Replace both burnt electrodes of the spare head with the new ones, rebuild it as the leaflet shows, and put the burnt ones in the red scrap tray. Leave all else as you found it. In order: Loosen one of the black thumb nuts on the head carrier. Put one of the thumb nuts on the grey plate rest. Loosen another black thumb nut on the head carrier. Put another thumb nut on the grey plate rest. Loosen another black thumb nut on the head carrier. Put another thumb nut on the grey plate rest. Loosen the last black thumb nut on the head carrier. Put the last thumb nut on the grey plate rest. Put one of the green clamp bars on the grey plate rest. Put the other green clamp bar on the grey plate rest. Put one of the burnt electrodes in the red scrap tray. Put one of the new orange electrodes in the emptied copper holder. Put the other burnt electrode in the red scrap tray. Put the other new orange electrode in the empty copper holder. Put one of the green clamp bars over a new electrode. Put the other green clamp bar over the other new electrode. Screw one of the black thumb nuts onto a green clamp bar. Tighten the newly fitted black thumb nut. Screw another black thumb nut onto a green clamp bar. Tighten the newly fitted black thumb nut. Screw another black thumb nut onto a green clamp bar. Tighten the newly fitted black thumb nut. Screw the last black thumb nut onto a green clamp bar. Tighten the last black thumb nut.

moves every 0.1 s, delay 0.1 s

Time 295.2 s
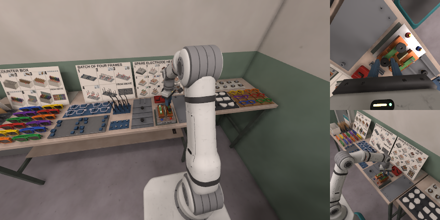C545 R509635401500600500457500410031e523531320

R500499500500445500500
R500499500501444500500
R500500500501444500500
R501500499500445500500
R500499499500445500500
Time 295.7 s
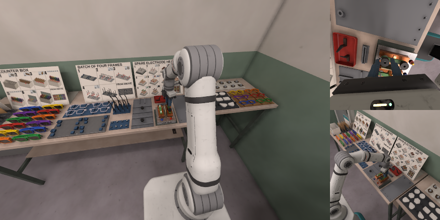C545 R508635400499600500555500417031e523531320

R500499500500444500500
R500499500500448500489
R500500500500467500500
hold
hold
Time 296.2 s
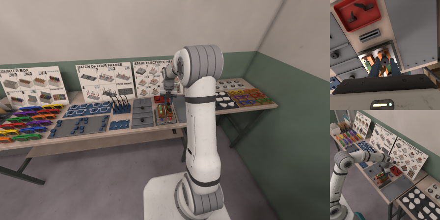C545 R509635400500600499599500488028e523531320

R500500500500504501500
R500500500500523500500
R500500500500544500500
R500500500500553500500
R500500500500555500500
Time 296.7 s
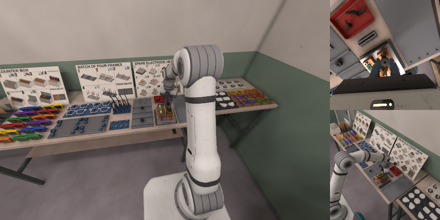C545 R508635400500600499592500460025e523531320

R500500500500556500500
R500500500500556500500
R500500500500555500500
R500500500499555500500
R501500499499556500500
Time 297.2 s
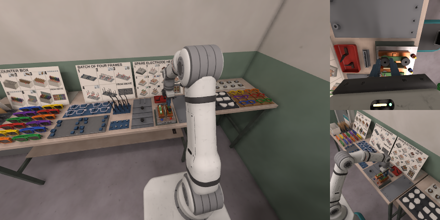C545 R508635401499600500514500401025e523531320

R501500499500556500500
R501500499499556500500
R500500499499556500500
R500500499499555499500
R500500499499555500500
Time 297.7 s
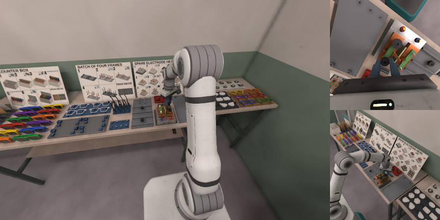C545 R509635401499600500429500430025e524531320

R500500499500556500500
R500500499500556500500
R500500499499556500500
R500500499499556500500
R500500499500555500500
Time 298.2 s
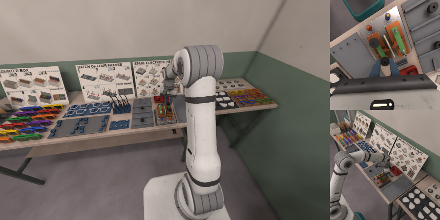C545 R510635401500600500406500534025e523531320

R500500499500555500500
R499500499500556500500
R499500499500556500500
R499500499500555500500
R499500499500555500500
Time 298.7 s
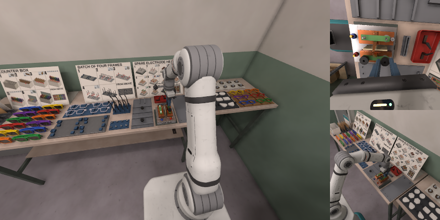C545 R510635400501600500481500598025e523531320

R499500500500556500500
R499500500500556500500
R499500500500556500500
R499500500500552500514
R499500500500533500506
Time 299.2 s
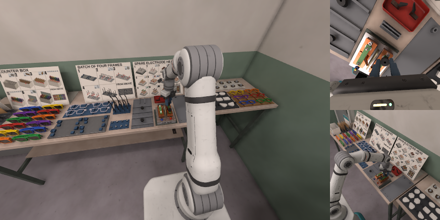C545 R509635400500600499567500574025e523531320

hold
hold
R501499500500500500500
hold
R500500500
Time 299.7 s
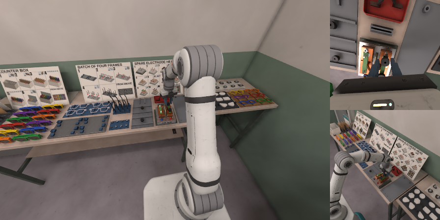C545 R509635400500600499590500543031e523531320

hold
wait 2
R500500500500477500500
R500500500500454500500
R500500500500445500500
R500499499500445501500
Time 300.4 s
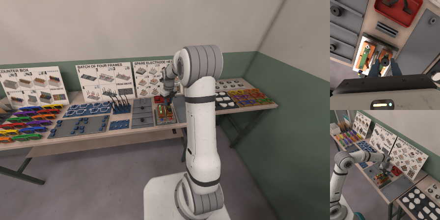C545 R509635400500600499572500570031e523531320

R500499499500444501500
R501500500500444500500
R501500500500445500500
R500500500500445500500
R500499500500444500500
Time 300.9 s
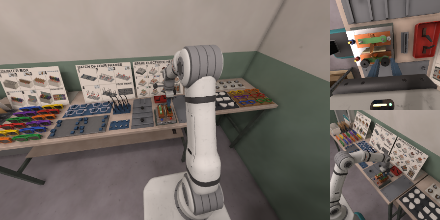C545 R510635400500600500478500597031e524531320

R500500500500444500500
R500500500500445500500
R500500500500445500500
R500499500500444500500
R500500500500444500500
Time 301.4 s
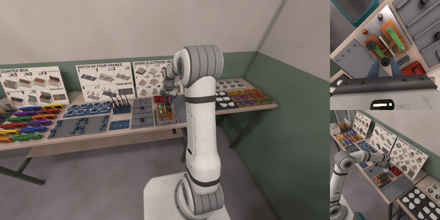C545 R510635401500600500409500541031e523531320

R500500500500445500500
R500500500500445500500
R500500500500444500500
R500500500500444500500
R500499500500445500500
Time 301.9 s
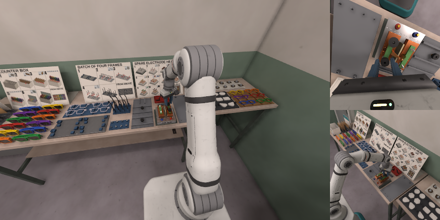C545 R509635401500600500424500435031e523531320

R500499500500445500500
R500500500500444500500
R500500500500444500500
R500500500500445500500
R500500499500445500500
